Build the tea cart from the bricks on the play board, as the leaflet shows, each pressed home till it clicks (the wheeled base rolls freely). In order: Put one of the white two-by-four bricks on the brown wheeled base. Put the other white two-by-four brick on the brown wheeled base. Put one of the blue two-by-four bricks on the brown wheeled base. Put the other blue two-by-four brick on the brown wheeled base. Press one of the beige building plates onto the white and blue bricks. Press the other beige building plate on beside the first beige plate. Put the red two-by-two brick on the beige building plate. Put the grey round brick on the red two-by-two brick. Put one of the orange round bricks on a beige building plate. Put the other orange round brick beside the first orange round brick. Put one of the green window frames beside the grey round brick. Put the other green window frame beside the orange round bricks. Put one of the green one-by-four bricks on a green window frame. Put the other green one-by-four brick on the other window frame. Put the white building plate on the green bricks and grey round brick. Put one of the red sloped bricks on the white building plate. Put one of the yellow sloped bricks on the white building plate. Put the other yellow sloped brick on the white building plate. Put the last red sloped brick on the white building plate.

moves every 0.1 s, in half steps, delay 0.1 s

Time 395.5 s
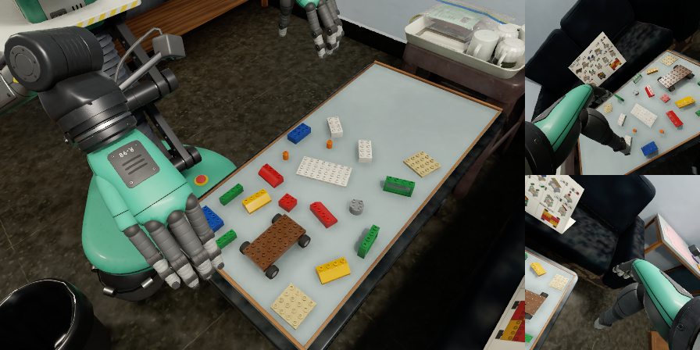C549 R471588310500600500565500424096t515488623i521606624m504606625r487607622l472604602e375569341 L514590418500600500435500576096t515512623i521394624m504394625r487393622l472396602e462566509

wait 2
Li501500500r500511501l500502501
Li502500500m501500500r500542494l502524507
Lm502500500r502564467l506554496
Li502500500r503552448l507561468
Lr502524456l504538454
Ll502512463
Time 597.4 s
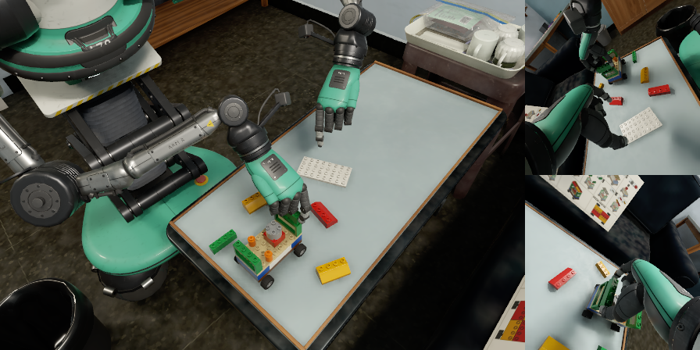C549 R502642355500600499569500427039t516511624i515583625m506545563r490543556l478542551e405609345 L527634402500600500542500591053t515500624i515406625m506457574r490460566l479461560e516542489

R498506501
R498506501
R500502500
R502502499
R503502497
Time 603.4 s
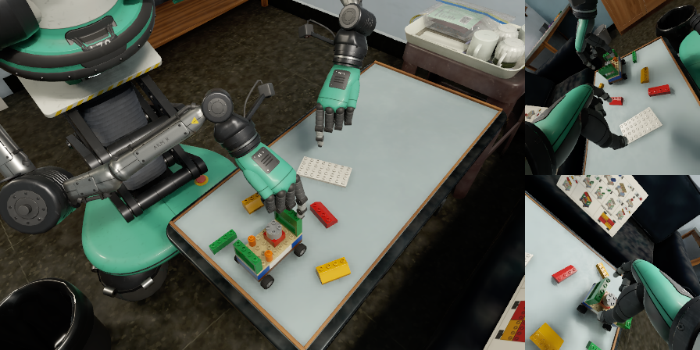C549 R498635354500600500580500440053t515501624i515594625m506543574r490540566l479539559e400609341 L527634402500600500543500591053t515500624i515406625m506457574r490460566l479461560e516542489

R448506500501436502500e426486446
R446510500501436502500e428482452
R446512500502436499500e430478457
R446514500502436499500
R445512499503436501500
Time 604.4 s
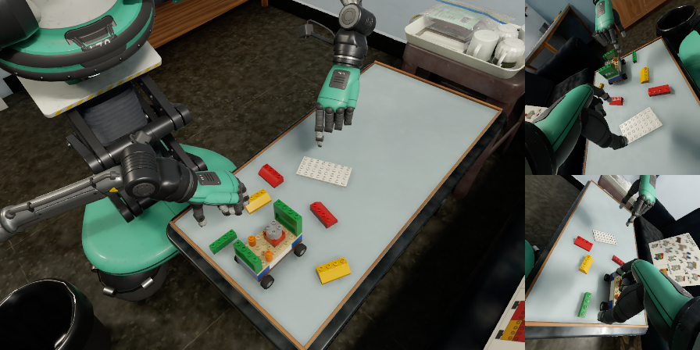C549 R470642355501600499586500551053t515501624i515594625m506543574r490540566l479539559e369598321 L527634402500600500542500591053t515500624i515406625m506457574r490460566l479461560e516542489

R485558499503484501500
R494538500
R500518500
hold
hold
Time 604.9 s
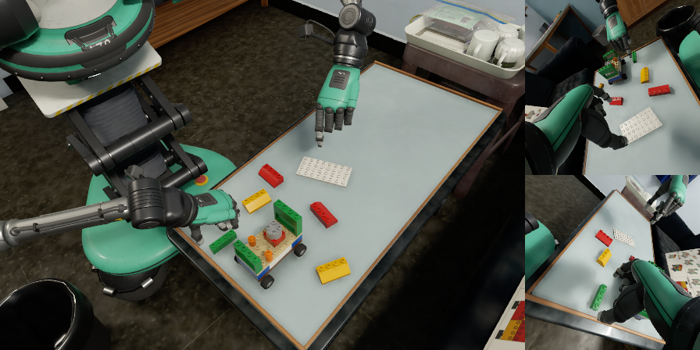C549 R466655354500600500577500564053t515501624i515594625m506543574r490540566l479539559e367600322 L527634402500600500542500591053t515500624i515406625m506457574r490460566l479461560e516542489

hold
R498524501
R496548501
R496554501
R499544498
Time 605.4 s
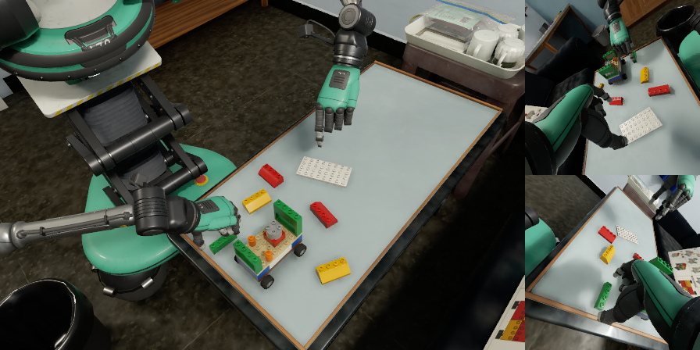C549 R465661354500600500577500563053t515501624i515594625m506543574r490540566l479539559e367601324 L527634402500600500542500591053t515500624i515406625m506457574r490460566l479461560e516542489

R500532500
R500518500t500503500i500497500
R500508500t500505500i500495500
R500508500t500509500i500492500
Rt500512500i500495500
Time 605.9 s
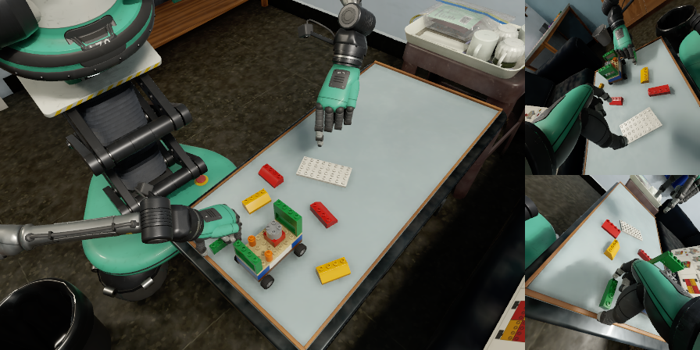C549 R466667354499600500577501563052t515500624i515590625m506543574r490540566l479539559e368603325 L527634402500600500543500591053t515500624i515406625m506457574r490460566l479461560e516542489

R499506498t500515500i500495500
R500506500501500497500i500495500
Rt499514500i500495500
Rt499514501i500495500
R501504504t499508501
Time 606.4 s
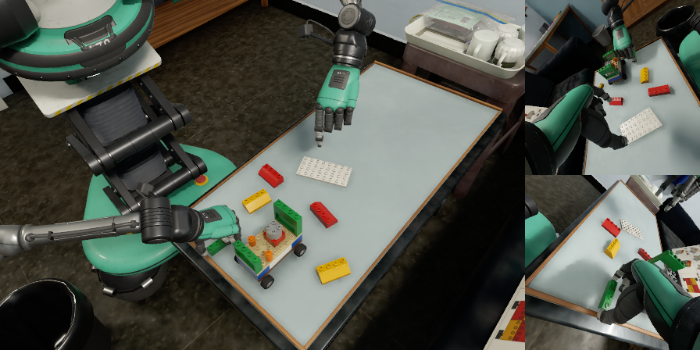C549 R465667354499600499578502563046t516501624i515581625m506543574r490540566l479539559e368603325 L527634402500600500543500591053t515500624i515406625m506457574r490460566l479461560e516542489

R499496504t500515500i501491499m500500498r500500498l500500498
R499486504t500523499i502485498m500500497r500500497
R499470503t501523499i502481497m500500497l501500497
R501458502i502479497m500500497r500500497
R501470502t501521498i502478496m500500497r500500497l501501498
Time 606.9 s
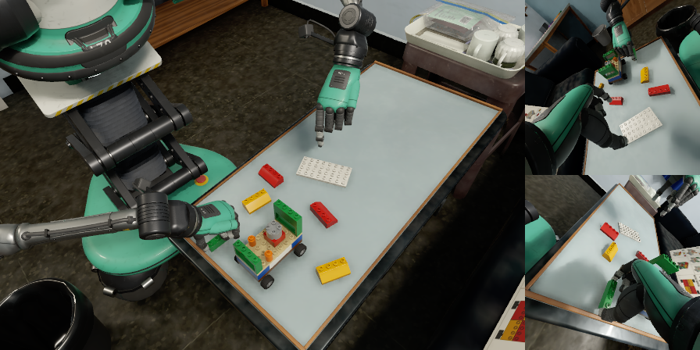C549 R465663355500600500577500563040t515507624i515580625m506543571r490540563l479539557e367603325 L527634402500600500542500591053t515500624i515406625m506457574r490460566l479461560e516542489

Rm500500497l501500498
Rt501522498m500500497r500500497l500500498
hold
R500496500i502479496m500500497r500501497l500500498
R500478500
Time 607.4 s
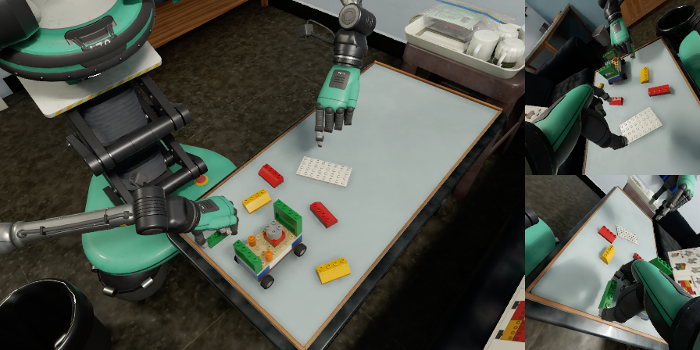C549 R466660355500600500577500563040t515507624i515579625m506543567r491540559l479540554e367602324 L527634402500600500542500591053t515500624i515406625m506457574r490460566l479461560e516542489

R502456499m500500497l500501498e501484485
R506432498500506500500
R508418493500516500500t502522498m500501498r499501499
R515426483500534500500
R521446474500552500500m500501499r499501499l500501499
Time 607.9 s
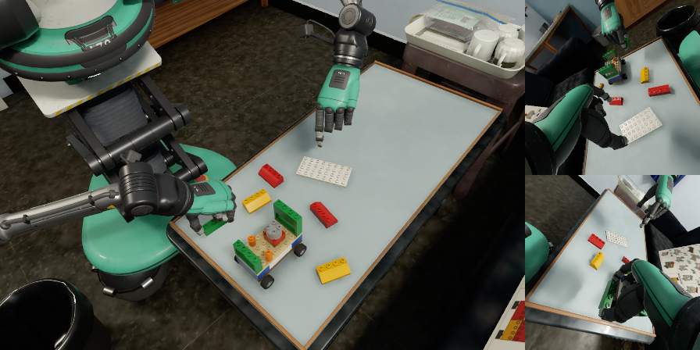C549 R467645353500600500583500556040t515507624i515579625m506544563r490541557l478541552e367598321 L527634402500600500543500591053t515500624i515406625m506457574r490460566l479461560e516542489

R525464473500560500500
R523476474500562500500
R521484474500562500500
R521488472498562501500
R522490470498562501500
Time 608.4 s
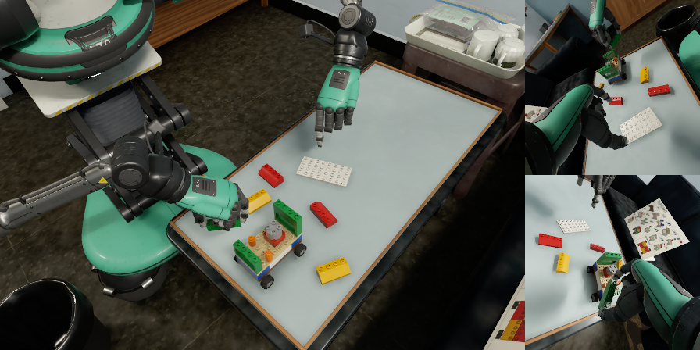C549 R473637346500600500600500503041t515507624i515579625m506545562r490542556l478542551e368600322 L527634402500600500542500591053t515500624i515406625m506457574r490460566l479461560e516542489

R526492469498564501500
R526492471498564501500
R524494471498562501500e547516521
R521496474498556501500e546512519
R517496480498548501500e544512520
